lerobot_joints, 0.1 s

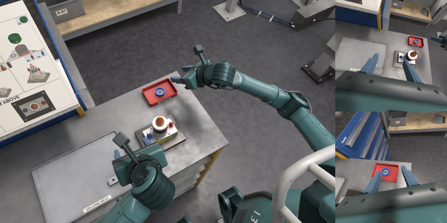R joints 66 24 -51 95 -141 77 35, 626 -73 144, 72 25 -65, 32 -95 -1, 56. L joints 114 64 -77 136 -99 91 68, 410 213 258, 69 -4 -72, -7 -100 -1, 68. Torso joints 338. Base. Camera 190 246 845, 40 -25 -88, -50 -87 2
{"right_j1.pos": 65.6, "right_j2.pos": 24.4, "right_j3.pos": -51.3, "right_j4.pos": 95.4, "right_j5.pos": -141.3, "right_j6.pos": 77.2, "right_j7.pos": 35.1, "right_grip.pos": 51, "left_j1.pos": 114.1, "left_j2.pos": 63.5, "left_j3.pos": -77.3, "left_j4.pos": 135.8, "left_j5.pos": -98.8, "left_j6.pos": 90.6, "left_j7.pos": 67.8, "left_grip.pos": 62, "t1.pos": 337.5, "forward.pos": 0.0, "left.pos": 0.0, "turn_left.pos": 0.0}

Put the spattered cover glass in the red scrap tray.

{"done": true}
